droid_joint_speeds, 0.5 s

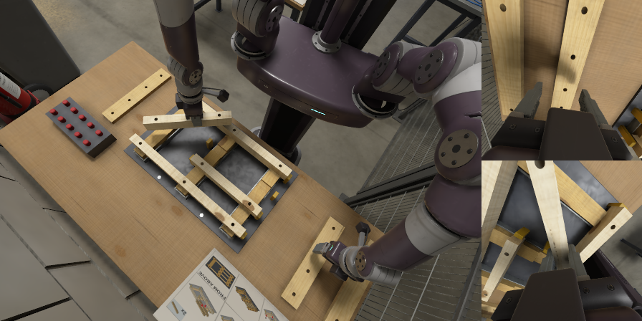R joints 17 21 25 132 0 3 39, 289 -258 134, -1 0 -100, -83 -56 1, 27. L joints 15 46 24 84 -1 26 -25, 472 302 74, -1 1 -100, -19 -98 -1, 74. Torso joints 789. Base. Camera 582 7 768, -34 -11 -93, -47 88 7

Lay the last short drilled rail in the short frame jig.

[-0.81, 0.31, -0.45, 0.12, 0.40, 0.01, 1.13, 0.82, -0.07, 0.17, -0.02, -0.15, 0.00, 0.01, 0.08, 0.22, 0.000, 0.000, 0.000, 0.000]
